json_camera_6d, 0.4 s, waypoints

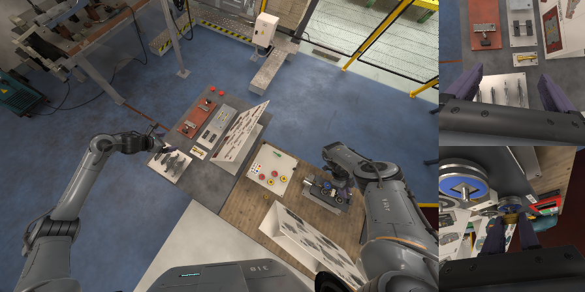R 678 253 786, 49 80 35, 79 -58 22, 26. L -256 -23 740, 38 -7 92, 69 68 -23, 94. Camera 930, 0 -36 -93
{"right": {"position": [0.678, 0.253, 0.786], "rotation": [-0.381, -0.169, 0.909, 0.786, -0.577, 0.222], "gripper": 0.026}, "left": {"position": [-0.256, -0.023, 0.740], "rotation": [0.613, -0.729, -0.306, 0.695, 0.681, -0.232], "gripper": 0.094}}

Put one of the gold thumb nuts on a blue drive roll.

{"right": {"position": [0.680, 0.254, 0.789], "rotation": [-0.383, -0.173, 0.907, 0.785, -0.578, 0.222], "gripper": 0.000}, "left": {"position": [-0.257, -0.023, 0.739], "rotation": [0.612, -0.729, -0.306, 0.695, 0.681, -0.231], "gripper": 0.094}}
